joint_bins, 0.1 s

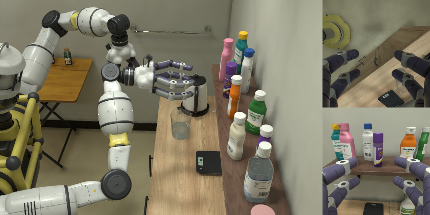R joints 85 -12 -52 88 -10 -101 142, 852 126 548, 99 -8 -10, -8 -100 0, 93, tips 30 -60 234, 29 59 234, -29 59 234, -29 -59 234. L joints 148 56 -121 105 -57 101 83, 559 472 336, 0 0 -100, 77 64 0, 89, tips 30 57 235, 29 -58 235, -29 -57 235, -29 58 234. Torso joints 514. Camera 603 -1270 1439, 7 80 -59, 100 -9 0

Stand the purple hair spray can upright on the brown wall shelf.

128 127 129 131 129 126 126 126 128 128 128 128 128 128 128 129 128 128 127 128 128 128 128 128 128 128 128 113 128 128 128 128 128 128 128 128 128 128 128 128 128
